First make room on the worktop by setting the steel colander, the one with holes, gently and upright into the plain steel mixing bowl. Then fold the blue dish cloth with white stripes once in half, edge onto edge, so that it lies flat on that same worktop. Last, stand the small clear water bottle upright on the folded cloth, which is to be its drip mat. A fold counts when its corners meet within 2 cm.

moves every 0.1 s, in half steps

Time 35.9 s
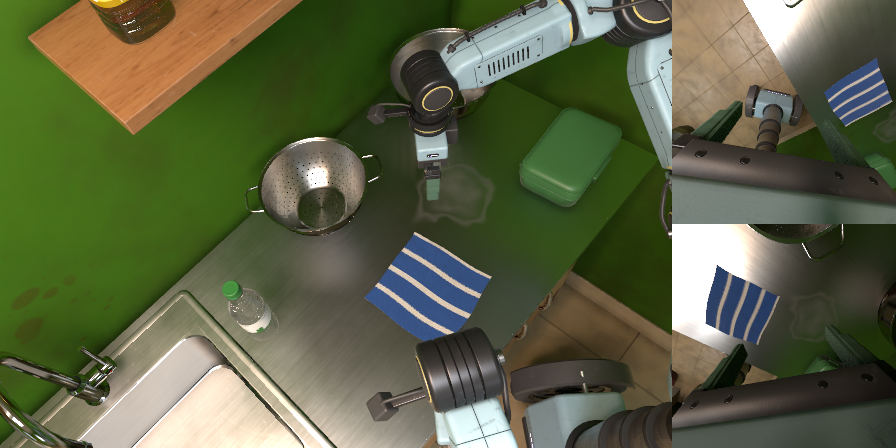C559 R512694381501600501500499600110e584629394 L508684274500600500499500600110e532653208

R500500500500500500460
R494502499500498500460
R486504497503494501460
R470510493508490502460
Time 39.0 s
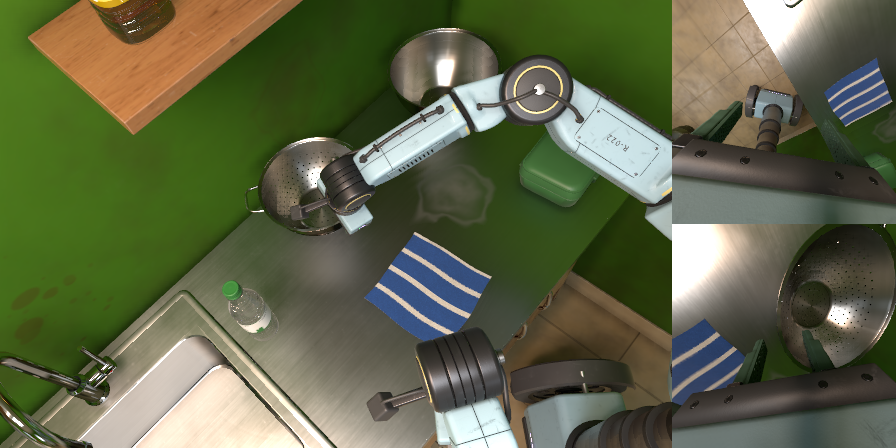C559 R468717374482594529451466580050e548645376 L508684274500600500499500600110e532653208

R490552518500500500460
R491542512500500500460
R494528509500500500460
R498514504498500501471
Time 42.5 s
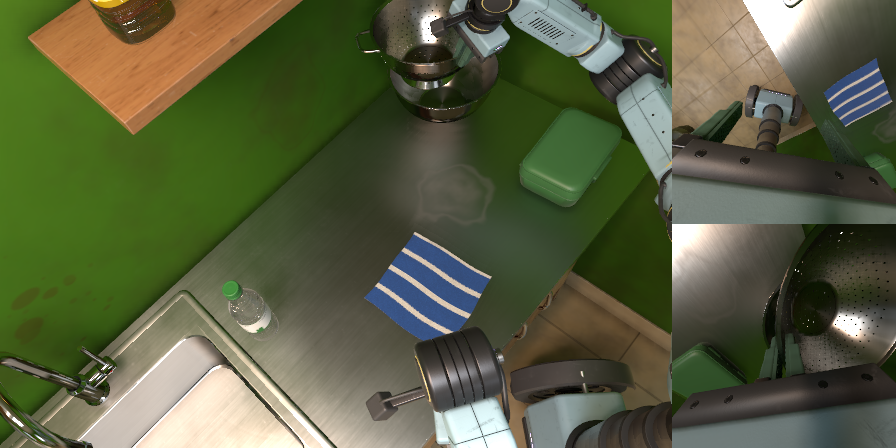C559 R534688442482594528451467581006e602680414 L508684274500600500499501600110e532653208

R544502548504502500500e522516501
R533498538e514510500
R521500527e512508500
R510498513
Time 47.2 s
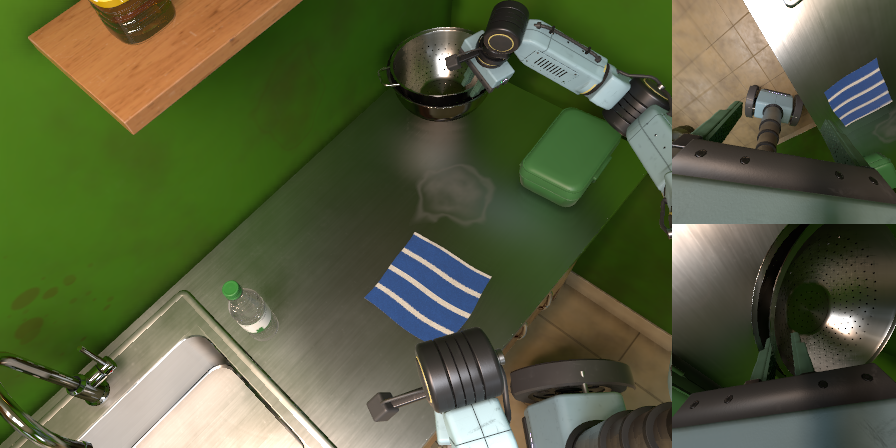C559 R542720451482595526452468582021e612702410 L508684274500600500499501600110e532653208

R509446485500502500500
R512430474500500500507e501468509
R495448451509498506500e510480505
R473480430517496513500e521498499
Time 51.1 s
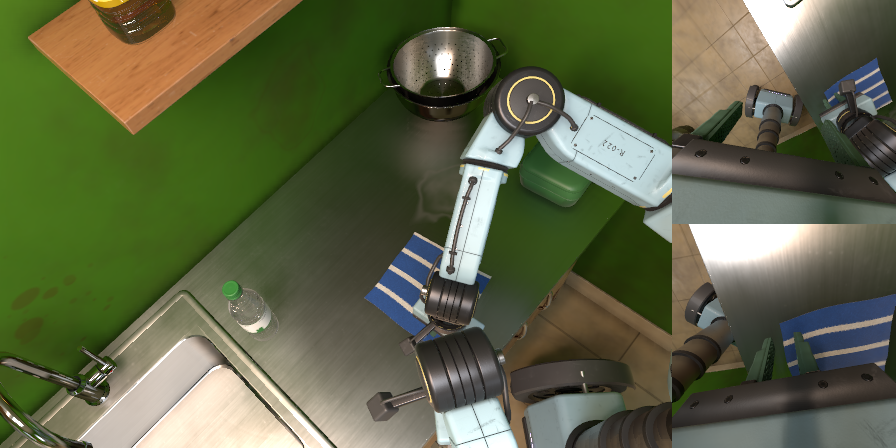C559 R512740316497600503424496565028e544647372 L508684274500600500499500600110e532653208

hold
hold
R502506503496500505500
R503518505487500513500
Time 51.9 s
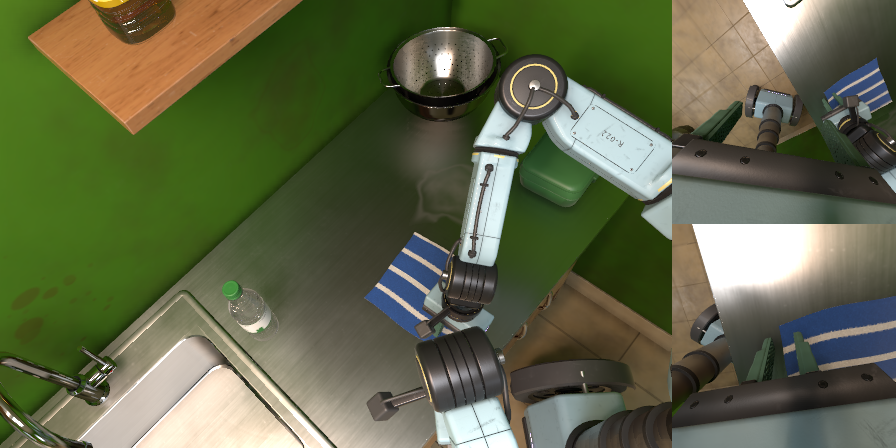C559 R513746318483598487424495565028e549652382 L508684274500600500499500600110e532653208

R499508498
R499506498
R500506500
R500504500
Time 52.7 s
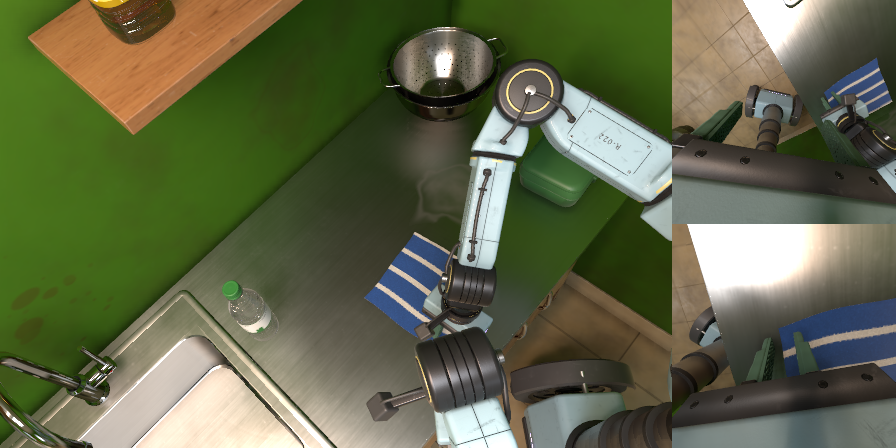C559 R513748317483598487424495565028e548653381 L508684274500600499499501600110e532653208

hold
R500500500
R500504500
R499506498
R499506498
hold
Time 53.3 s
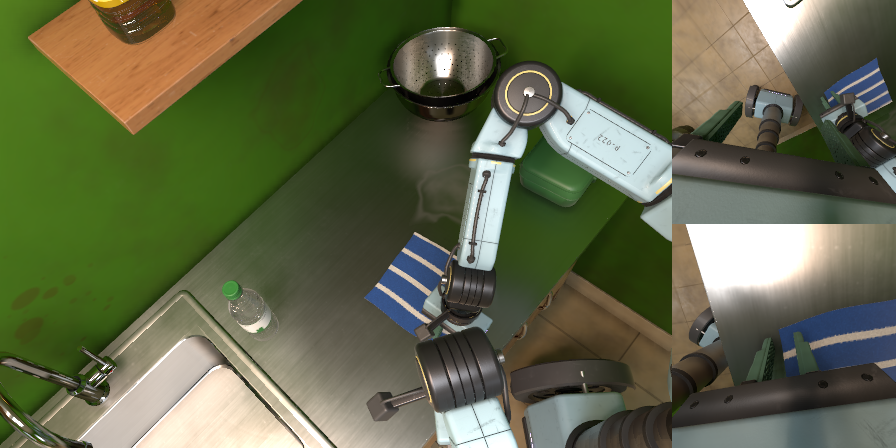C559 R513749317483598487424495565028e547653381 L508684274500600500499501600110e532653208

hold
hold
R500502500
R500504500
R500506500
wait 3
R498506501500500500493
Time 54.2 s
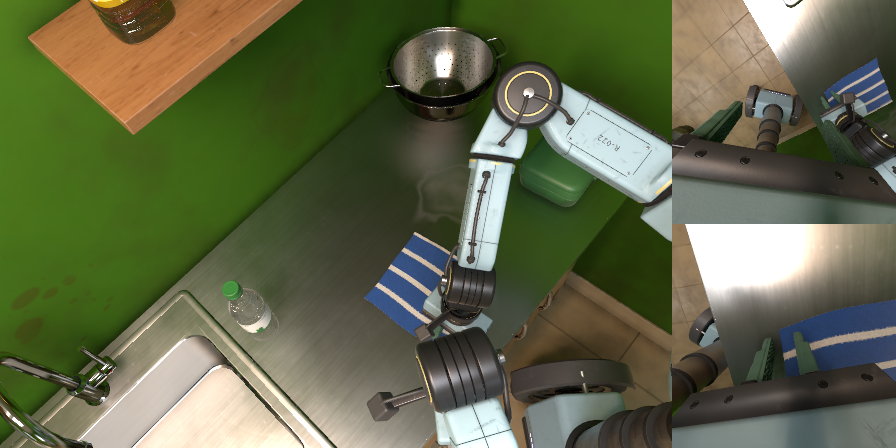C559 R513750317483598487424495565028e547653381 L508684274500600500499501600110e532653208

R495504503
R493504504500500500486
R494504506
R494504506500500500495
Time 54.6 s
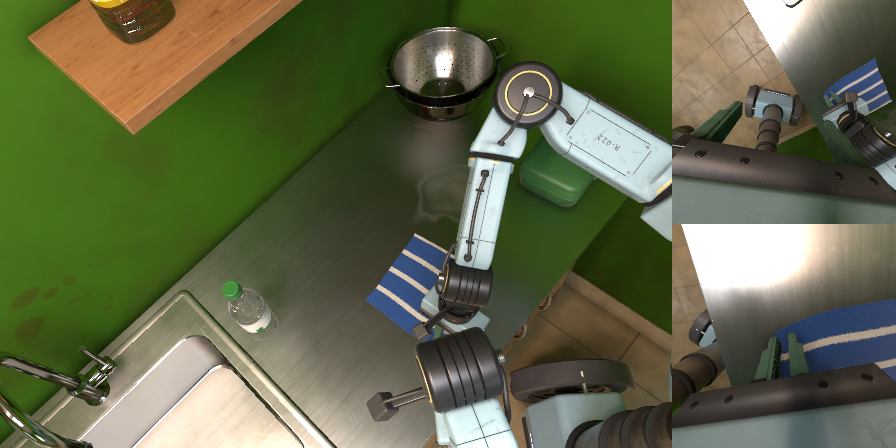C559 R512749318483598487424495565008e548654381 L508684274500600500499500600110e532653208

R494504506
R494506506500500500495
R494506506
R496506505
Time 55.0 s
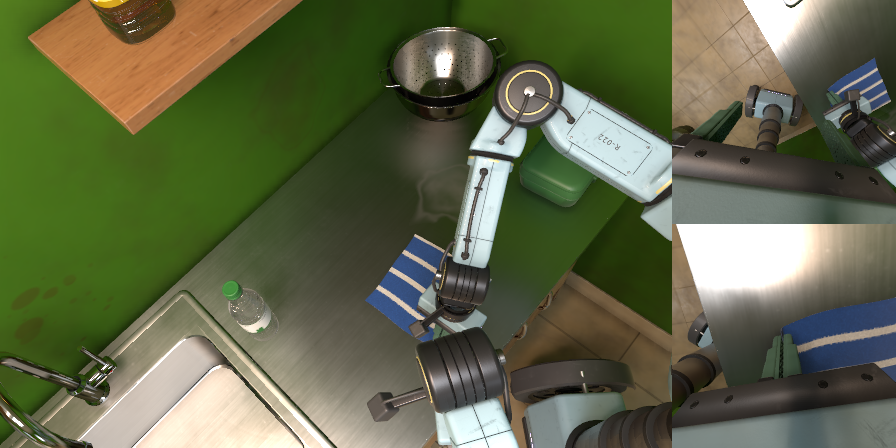C559 R511749319483598487424495565002e548654381 L508684274500600500499500600110e532653208

hold
hold
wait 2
R495494503499500498500
R488482507498500497500
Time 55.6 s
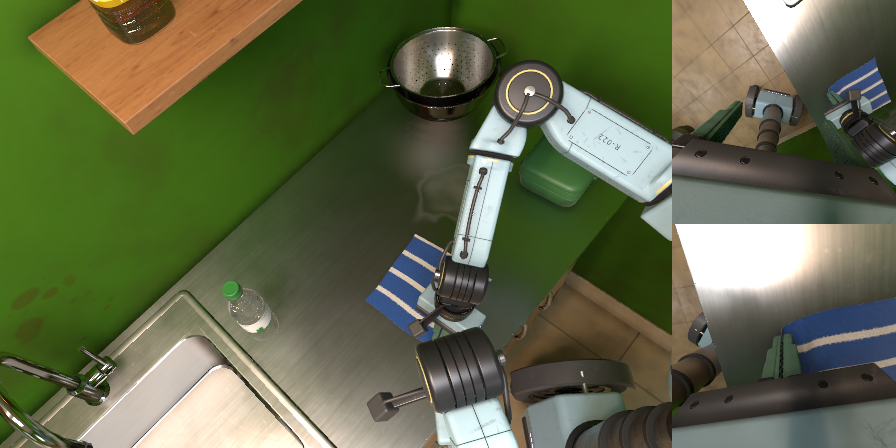C559 R510749319483598487424496565002e548654382 L508684274500600500499500600110e532653208

R474464519497500495500
R461454529493500493500
R450464541491500489500e515500517
R442480550491500489500e505506508
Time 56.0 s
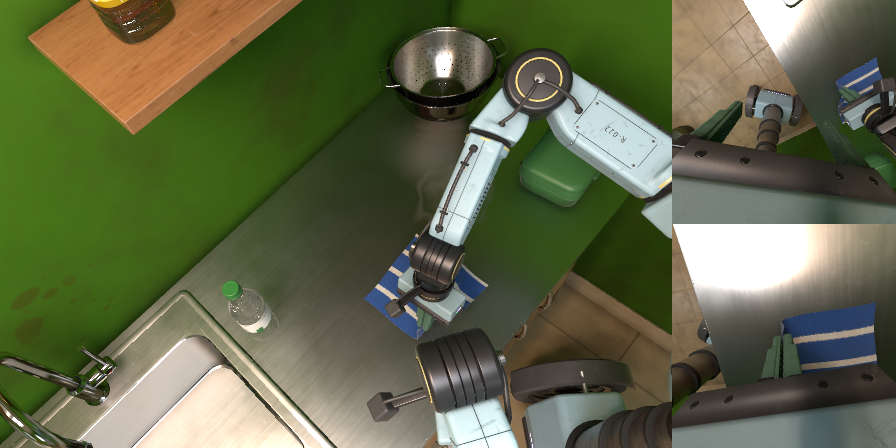C559 R502741325489598482425504566002e552653385 L508684274500600500499500600110e532653208

R441496549491500489500e495518503
R446506546488500489500e489522497
R460508534489500490500e489514493
R473506521494500494500e488506489
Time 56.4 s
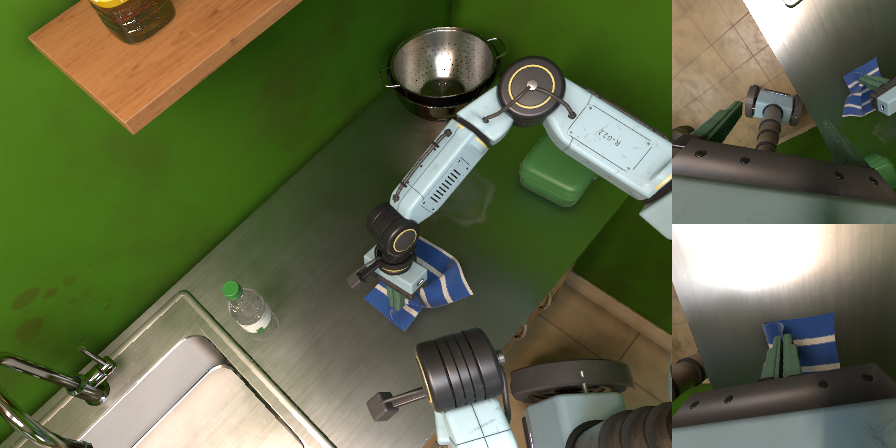C559 R491741335498597474426516565002e550656385 L508684274500600499499501600110e532653208

R487504510498500497500e492500491
hold
hold
hold
hold
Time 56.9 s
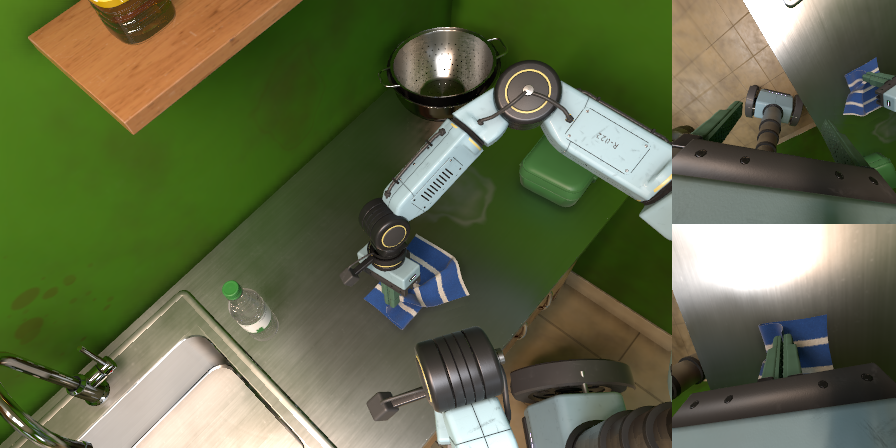C559 R489742336499596473426517565002e549656384 L508684274500600499499501600110e532653208

hold
hold
R502500499
hold
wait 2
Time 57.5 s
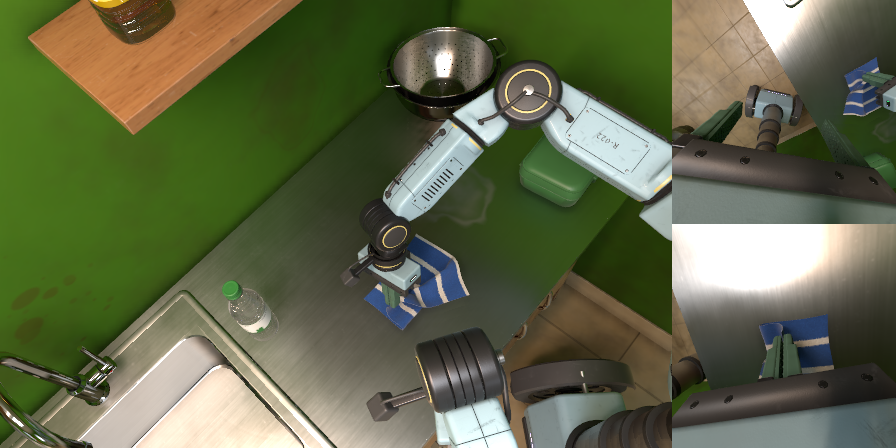C559 R489742336499596473426517565002e549656384 L508684274500600500499501600110e532653208

R493502504500502500500
R484506512e492500491
R476512518500504500500e487496482
R472516520500506500500e482494476
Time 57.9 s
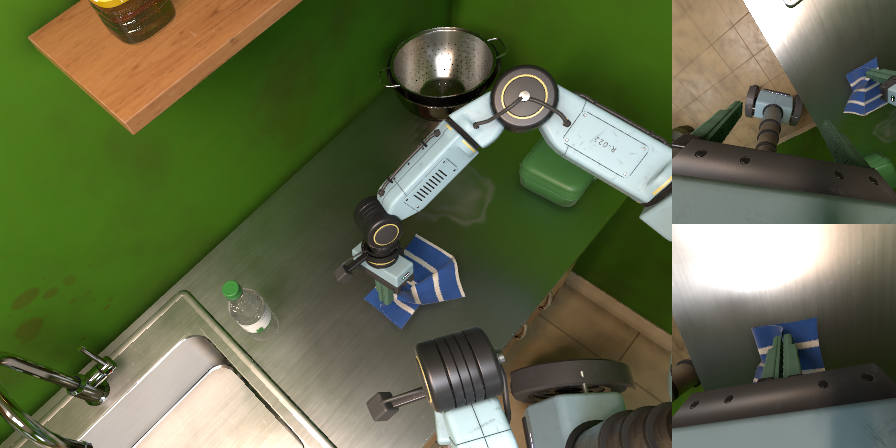C559 R486744339499596473427517567002e547656382 L508684274500600499499501600110e532653208

R479520515e483496477
R489518509500502500518e488494481
R496512505
R497502502500500500532
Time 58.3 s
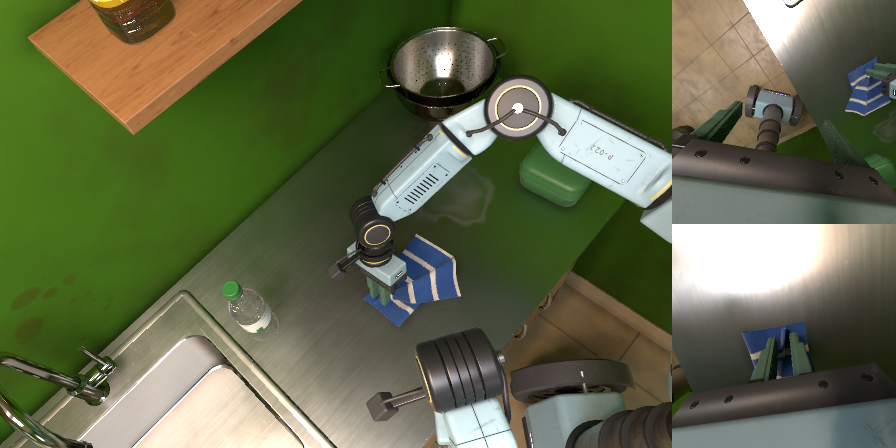C559 R483747341498596473428517568025e545655378 L508684274500600499499501600110e532653208

R497498502
R498494504
R499484503
R500474500501500502492
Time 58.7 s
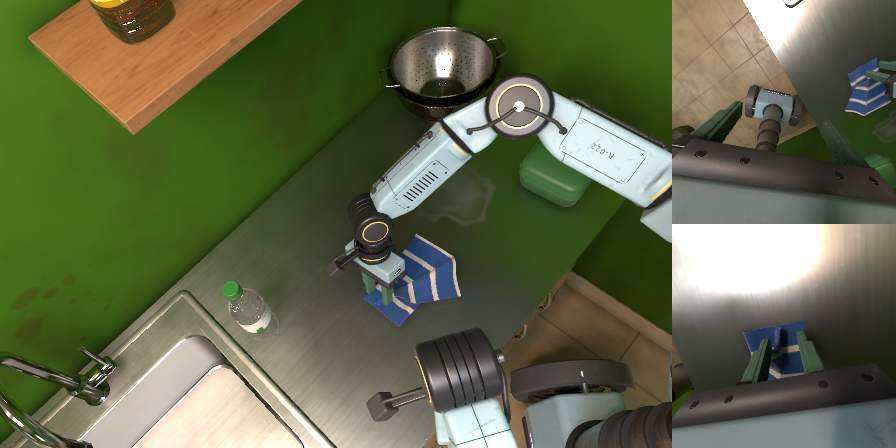C559 R483745342499596473428518567036e545655378 L508684274500600499499501600110e532653208

R511458498503506501500
R525448499505514497500e526464515
R541460498510522496500e530460514
R553484495514528496500e527462509
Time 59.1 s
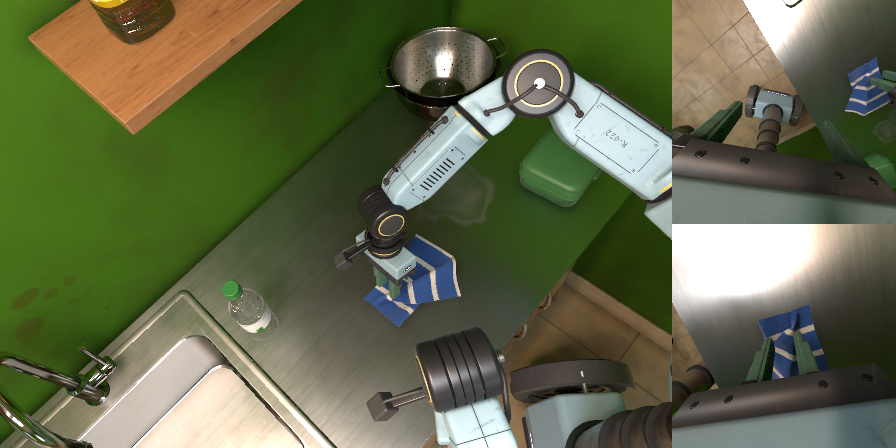C559 R489736341496598479438514577028e550647381 L508684274500600499499501600110e532653208

R558500495514530496500e523468507
R558506495513530494500e519474504
R559508496513530494500e516484507
R561508495513532494500e515490509
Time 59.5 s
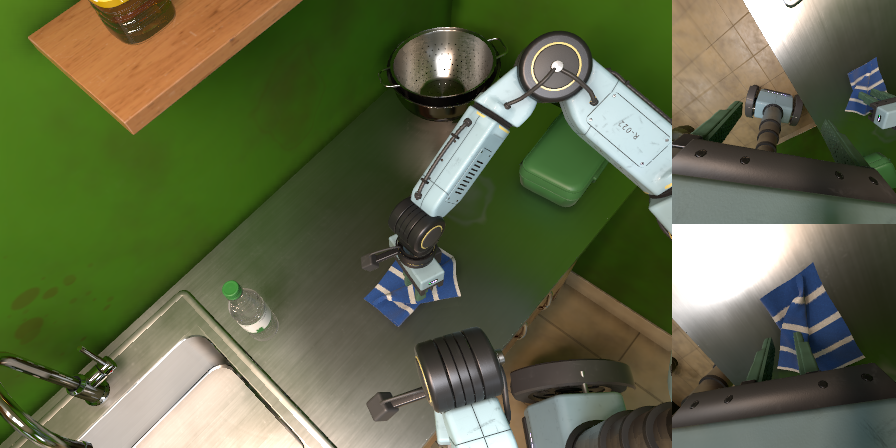C559 R502737340496599490457507590028e555641382 L508684274500600500499500600110e532653208

R561506495513532494500e514494510
R558508495514530496500e509502511
R553506495514528496500e505504508
R547506496511526495500e503498501
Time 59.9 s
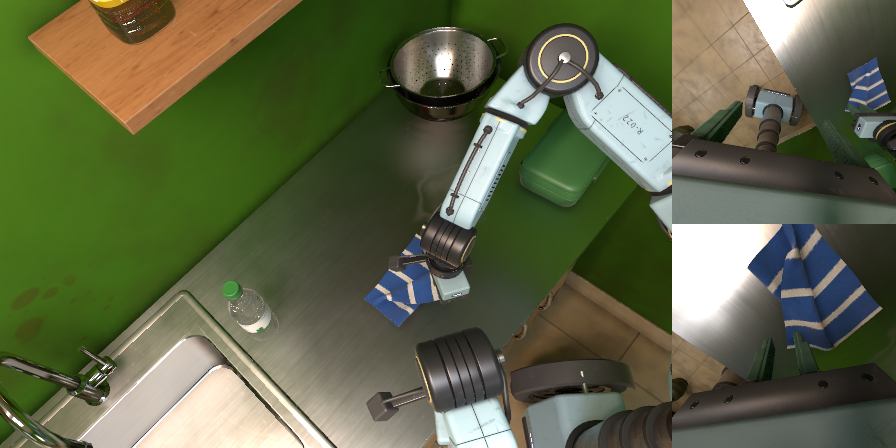C559 R515738339498600501479498598028e557641384 L508684274500600500499501600110e532653208

R534504498507518496500e501496497
R521502496505510497500e498504501
Re499504503
R503502501
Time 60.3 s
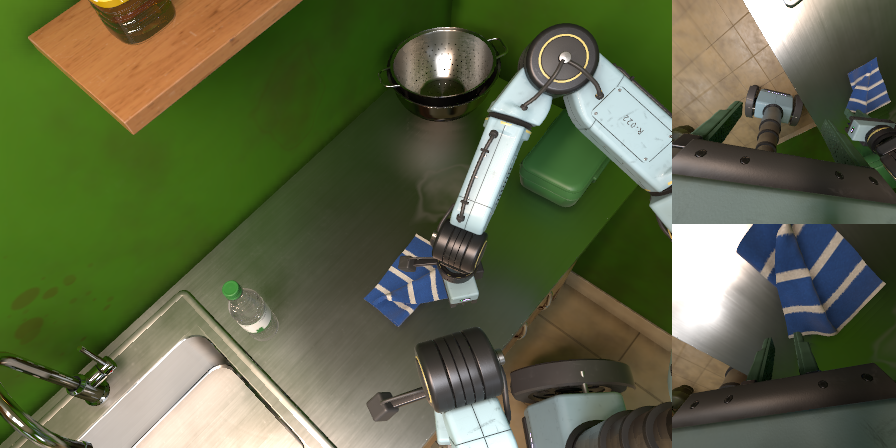C559 R519738338499600505485495599028e557641384 L508684274500600500499500600110e532653208

hold
hold
R500502500
R503516505500502500500
R505530508500504500500
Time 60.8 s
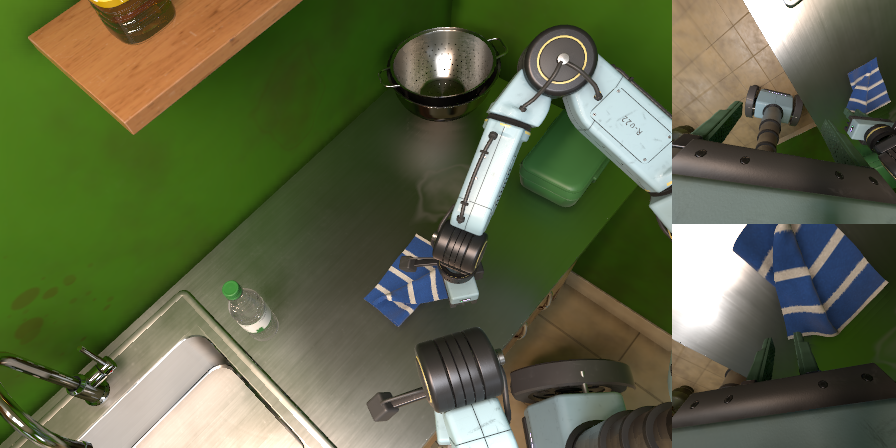C559 R519741339499600505486495599028e557641384 L508684274500600500499500600110e532653208

R506538510500506500500
R505536511
R503522508500502500500
R501512502
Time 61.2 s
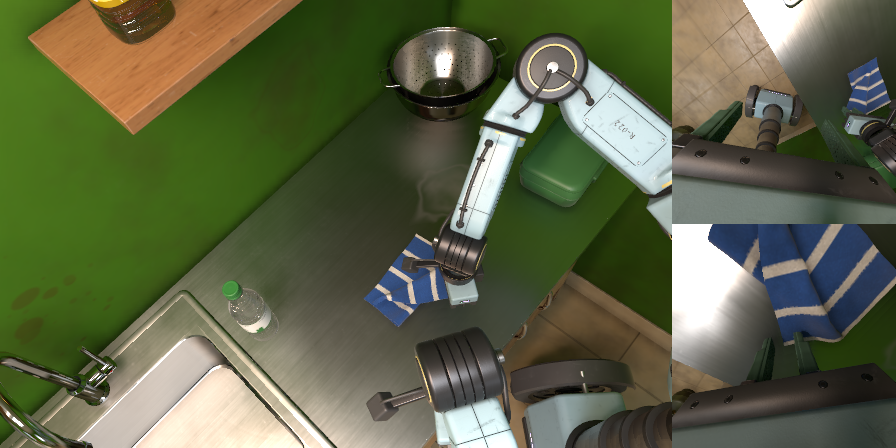C559 R520747341500600505489495599028e555645385 L508684274500600499499501600110e532653208

R500506500
R500506500
R500506500
R500506500
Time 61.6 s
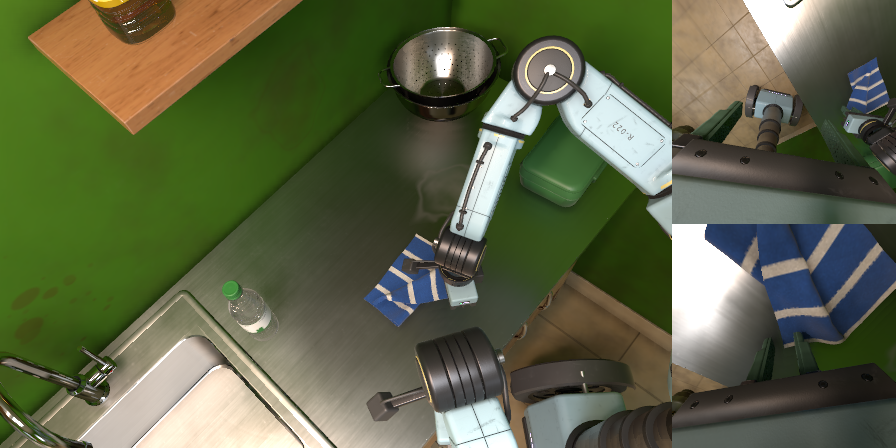C559 R520748341500600505489495599028e554645384 L508684274500600499499501600110e532653208

R500504500
R500504500
hold
hold
R500500500
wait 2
R500502500
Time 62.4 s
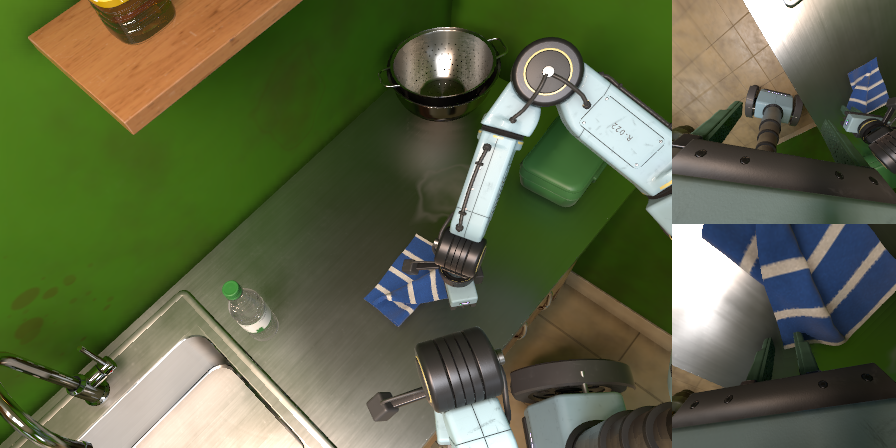C559 R520749341500600505489495599028e554646384 L508684274500600500499501600110e532653208

R500504500
R500506500
R500506500
hold
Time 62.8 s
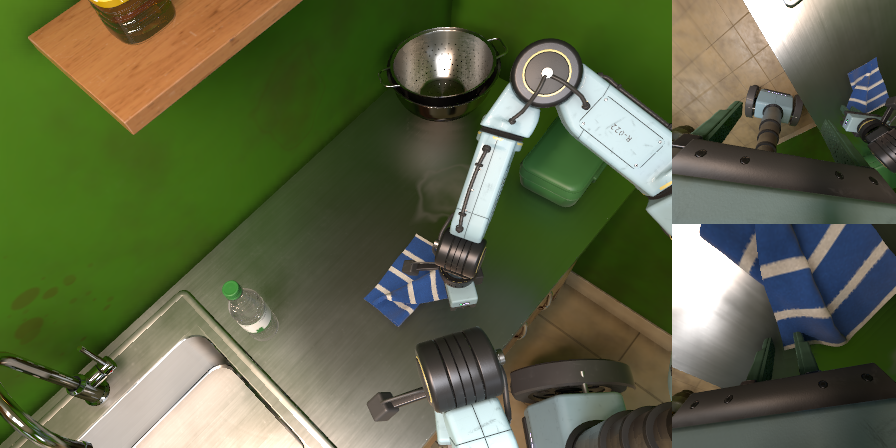C559 R520750341500600505489495599028e554646384 L508684274500600500499500600110e532653208

hold
R499504503500500500493
R499504506
R498504508500500500487
R500504507
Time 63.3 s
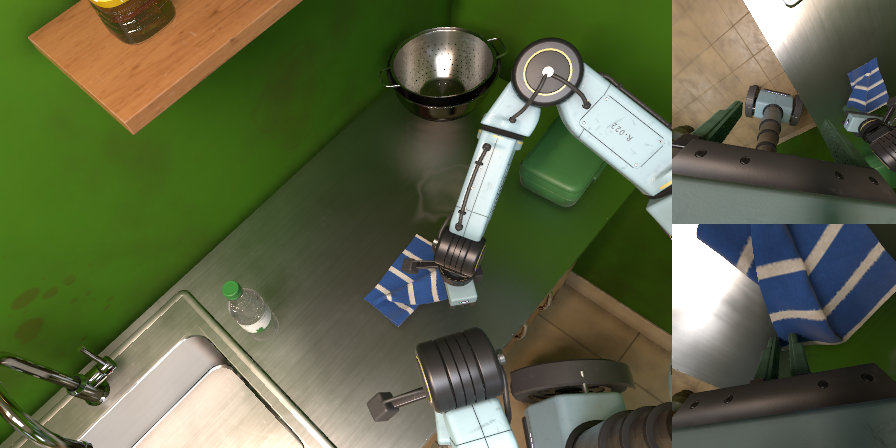C559 R520750342500600504489496599014e554646385 L508684274500600500499500600110e532653208

R500504507500500500494
R499504510
R499504510
R499504510
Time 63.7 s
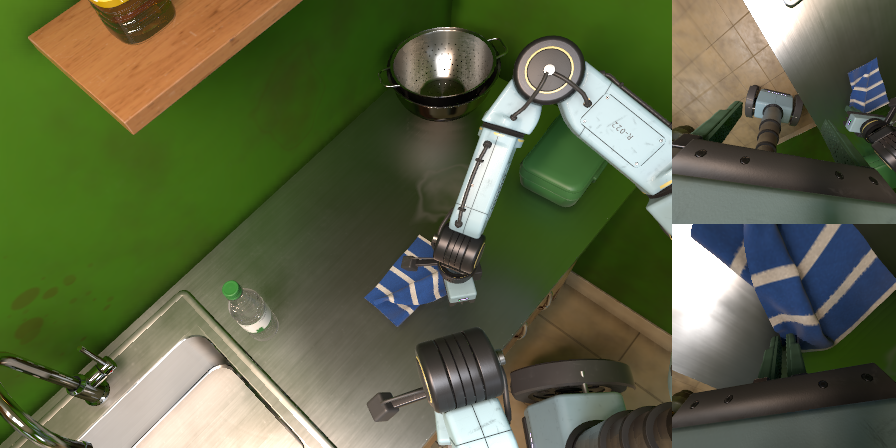C559 R520750343499600504489495599008e555646386 L508684274500600500499500600110e532653208

R501504509
hold
hold
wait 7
R498498504499498498500
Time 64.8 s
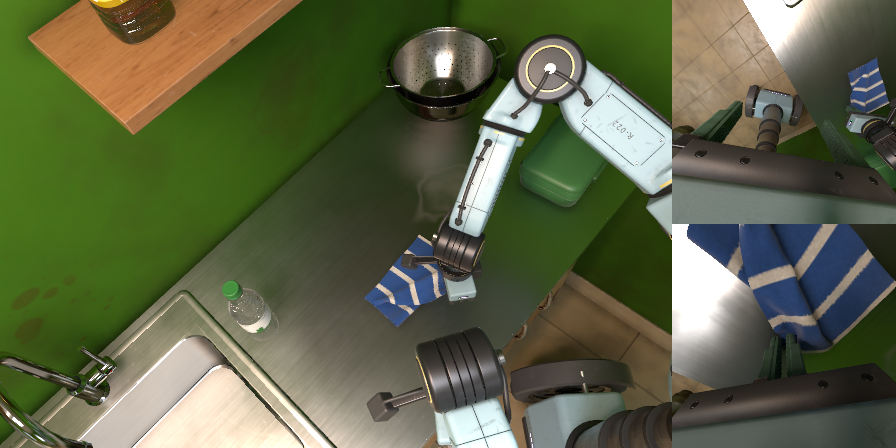C559 R520750344499600504489495599008e556646386 L508684274500600500499500600110e532653208

R497488507497492499500
R494472513496484498500
R492458517495478496500
R485454526493472497500
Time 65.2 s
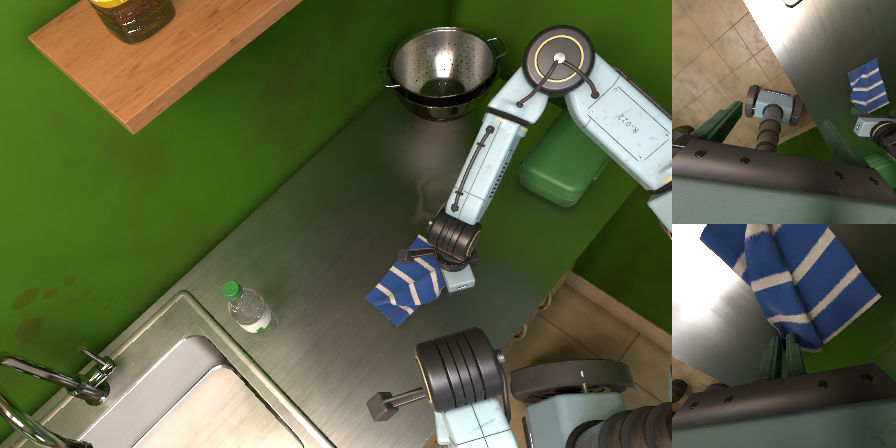C559 R519746346501600502480498598008e560646390 L508684274500600500499500600110e532653208

R481458533491468496500
R478468540491468496500
R476476545492468495500
R476488545492468495500
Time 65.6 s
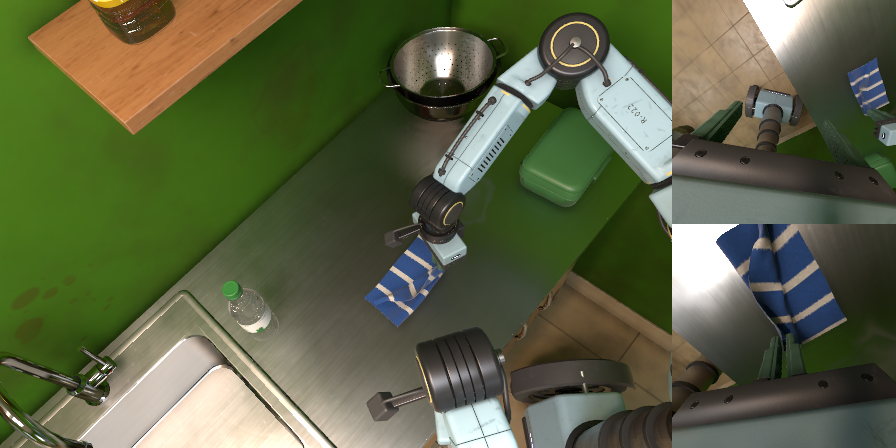C559 R514737355504600495455506589008e566648396 L508684274500600500499500600110e532653208

R478498544492466495500
R481508545492466495500
R484516543492468495500
R487520539493470497500
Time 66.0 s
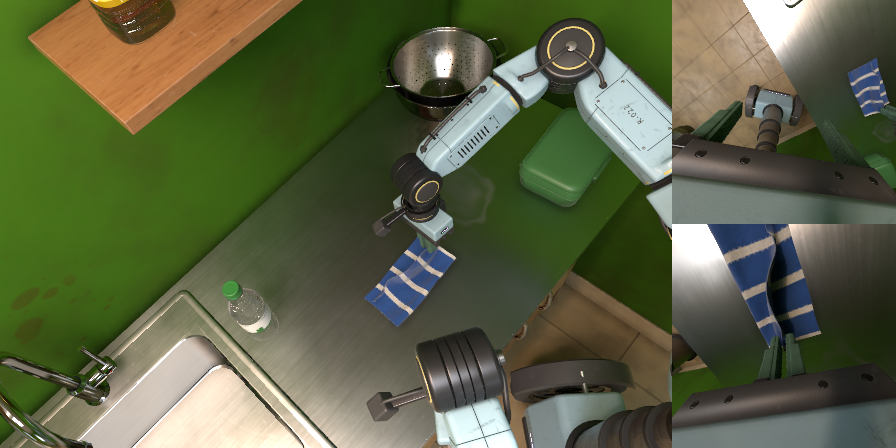C559 R510738365510599491435514575008e566653398 L508684274500600500499500600110e532653208

R490518532494474499500e493512500
R492514521496482498495e490502495
R494508513497490499500e491496494
R497504507
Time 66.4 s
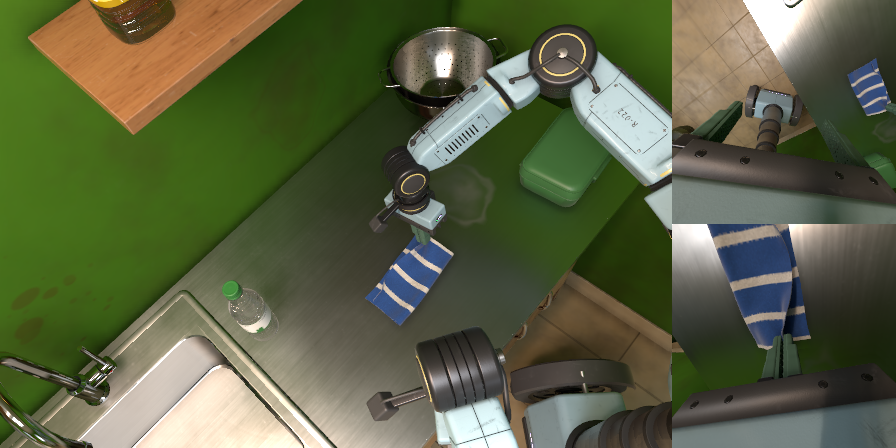C559 R508741370513598489425518564002e565654397 L508684274500600500499500600110e532653208

R499500503500498500500
R500500500
hold
hold
hold
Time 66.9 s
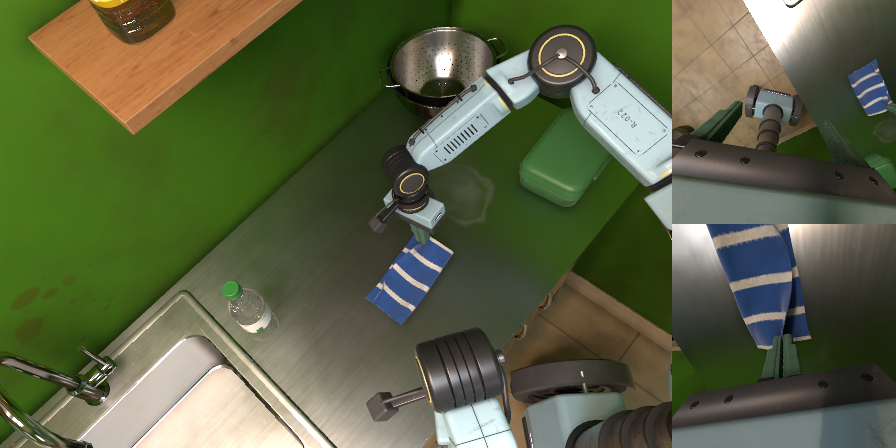C559 R508741370514598489425518563002e564654397 L508684274500600499499501600110e532653208

R496506505
R490514511
R485522517e485506491
R482526521e482500486
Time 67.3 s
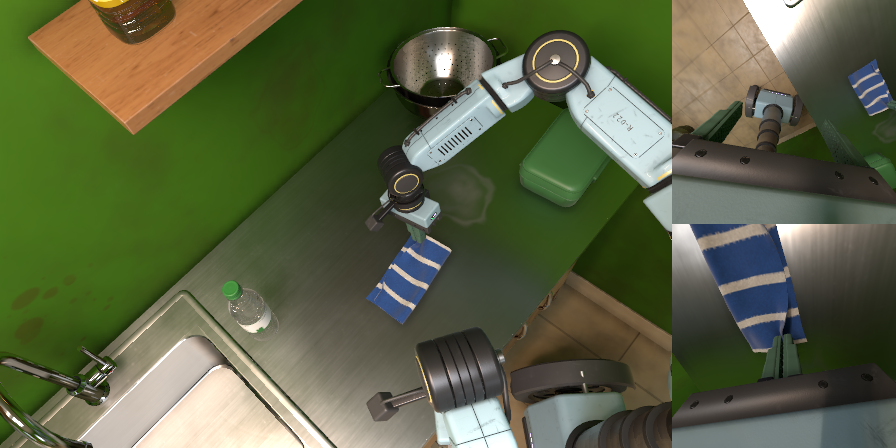C559 R505745373514598489425518563002e563655396 L508684274500600499499501600110e532653208

R486522518501500502500e483500487
R487516513501500502518e490508495
R492508510e491508496
R496502505500500500528
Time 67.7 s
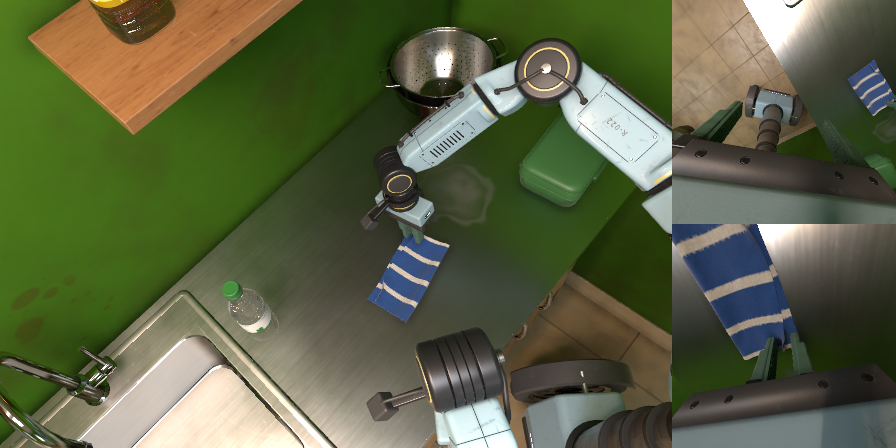C559 R503748376513598489424517563027e560656394 L508684274500600499499501600110e532653208

R495498503
R495496503
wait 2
R500500500
hold
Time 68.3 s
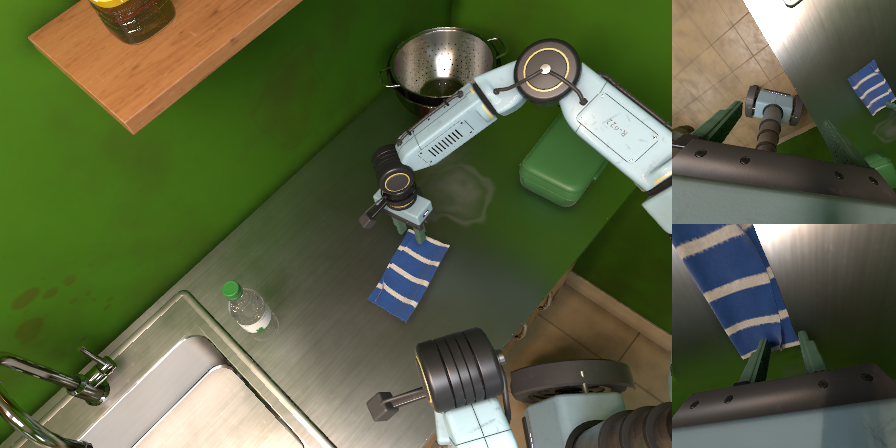C559 R502747376513599489424517563040e559656394 L508684274500600500499501600110e532653208

R503502501501500502478
R511506503508500509500
R517510504514500515500
R513508501509500511500
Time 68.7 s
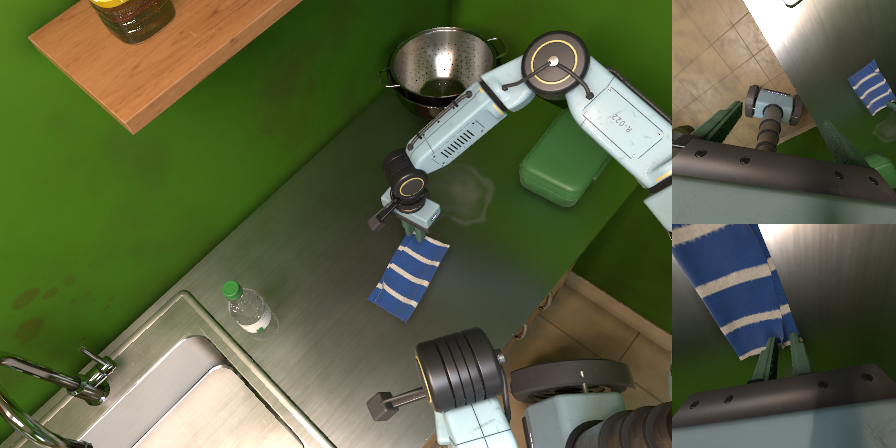C559 R505749377506600495423508564018e562654395 L508684274500600500499500600110e532653208

hold
hold
R500500500500500500482
hold
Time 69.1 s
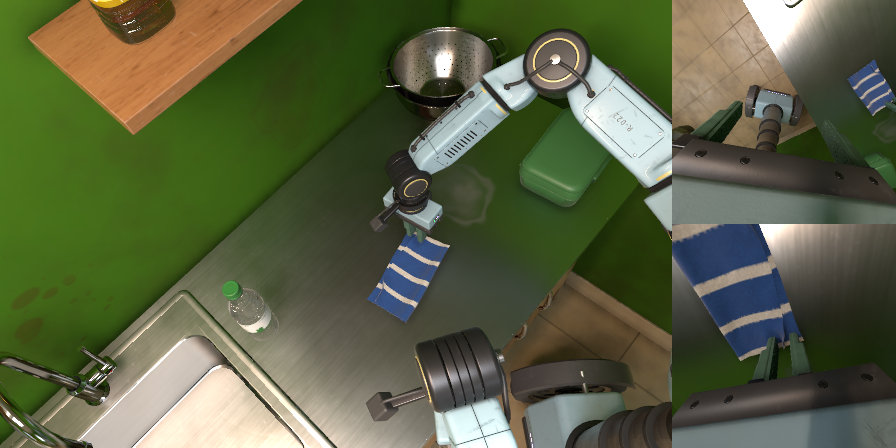C559 R505749377505600496423507564010e563654396 L508684274500600500499501600110e532653208

hold
hold
hold
hold
R501490497
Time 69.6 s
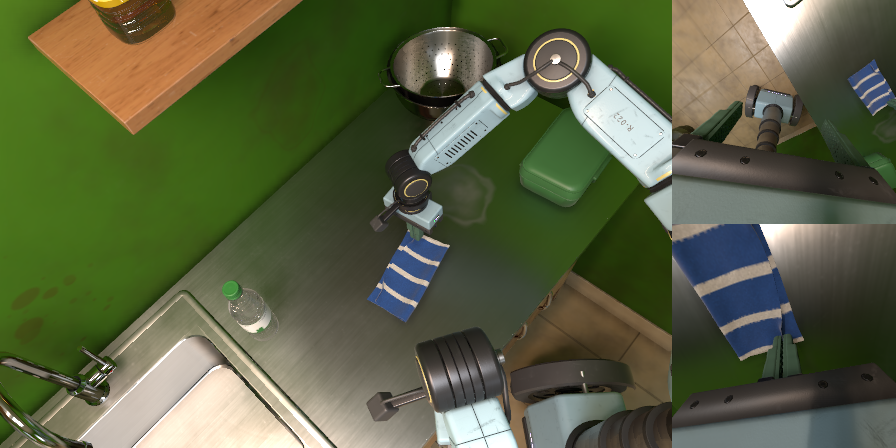C559 R505749377505600496423507564001e563654396 L508684274500600500499501600110e532653208

R503476493500498500500
R503460486501494502500
R504450481501492502500
R504446476501492502500
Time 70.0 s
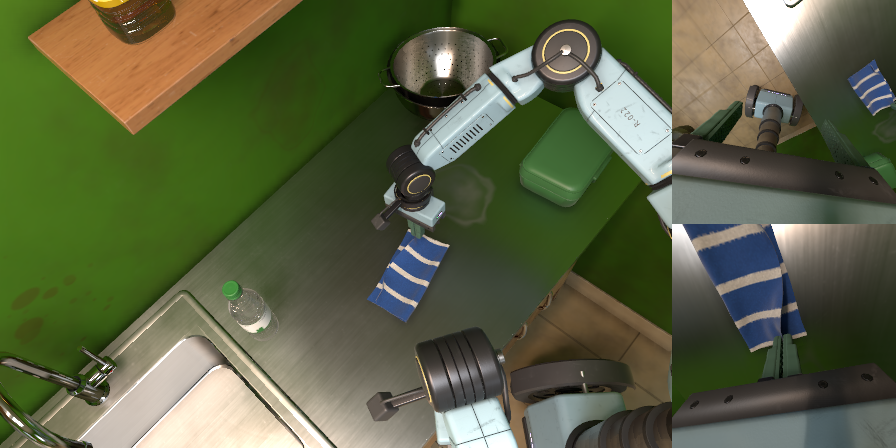C559 R506741374504600496421506561001e566650396 L508684274500600499499501600110e532653208

R503450475502492503500
R501462478
R502474485503496501500
R500488493
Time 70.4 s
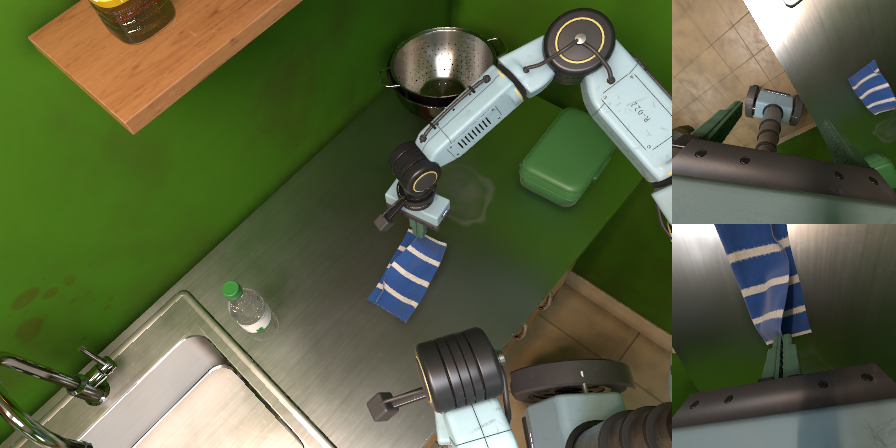C559 R506732369503600498418503558001e568646396 L508684274500600500499501600110e532653208

R499496498
R500500500
hold
R500502500
R494504506499498498500
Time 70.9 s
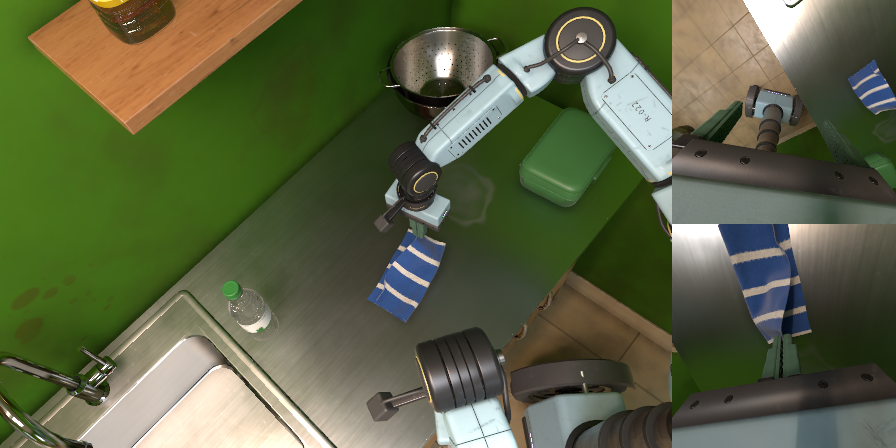C559 R506732369503600498418503558001e567645395 L508684274500600500499501600110e532653208

R488510515495498496500
R483520525493496493500
R480530532494494490500
R480536532494494490500
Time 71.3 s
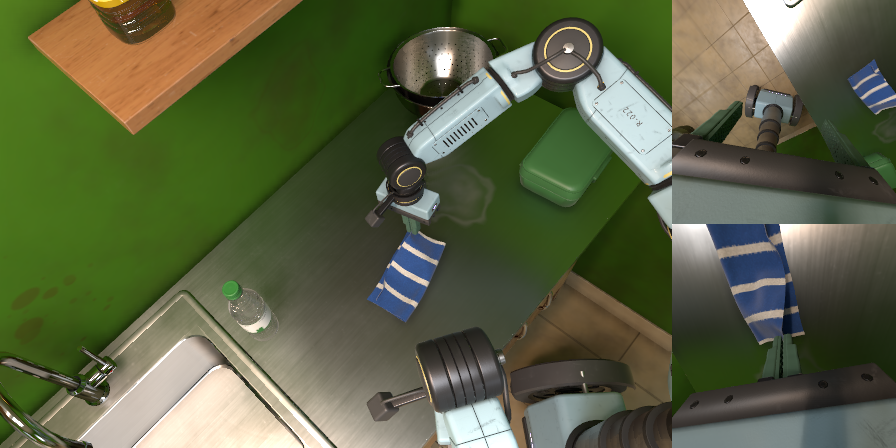C559 R503736374509599494417510555001e563650395 L508684274500600499499501600110e532653208

R484540527495494492500
R489542521497496495500
R494540513498500497500
R496532509
